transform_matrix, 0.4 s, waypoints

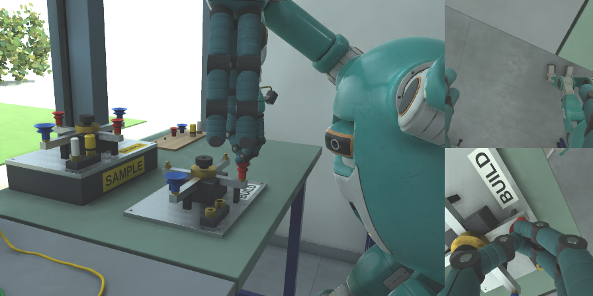R 370 83 934, 0 1 -100, -67 74 0, 0, tips 0 -1 143, 12 3 145, -12 3 145. L 392 465 1088, 0 0 -100, 0 -100 0, 126, tips 0 75 145, 12 -74 147, -12 -74 147. Base. Camera 390 826 1150, 3 -96 -26, -100 -4 3
right matrix: -0.745 -0.667 0.003 0.370 -0.667 0.745 0.007 0.083 -0.007 0.003 -1.000 0.934; gripper: 0.000; thumb: 0.000 -0.001 0.143; index: 0.012 0.003 0.145; middle: -0.012 0.003 0.145
left matrix: 1.000 0.001 0.000 0.392 0.001 -1.000 0.000 0.465 0.000 0.000 -1.000 1.088; gripper: 0.126; thumb: 0.000 0.075 0.145; index: 0.012 -0.074 0.147; middle: -0.012 -0.074 0.147
base: 0.000 0.000 0.000

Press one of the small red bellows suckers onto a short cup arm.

right matrix: -0.745 -0.667 0.003 0.370 -0.667 0.745 0.007 0.083 -0.007 0.003 -1.000 0.925; thumb: 0.000 -0.003 0.144; index: 0.012 0.006 0.146; middle: -0.012 0.005 0.146
